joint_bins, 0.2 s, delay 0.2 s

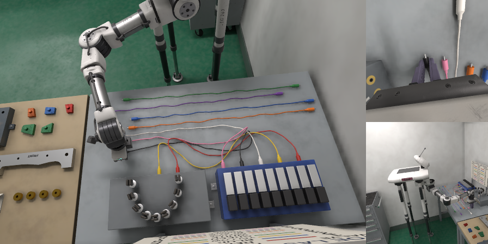R joints 66 82 -90 95 74 -93 101, 757 -202 13, 4 -13 -99, -95 -30 0, 13. Torso joints 603. Base. Camera 945 106 824, -38 -10 -92, -10 99 -6

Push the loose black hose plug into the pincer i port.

130 132 131 131 132 130 90 0 128 128 128 128
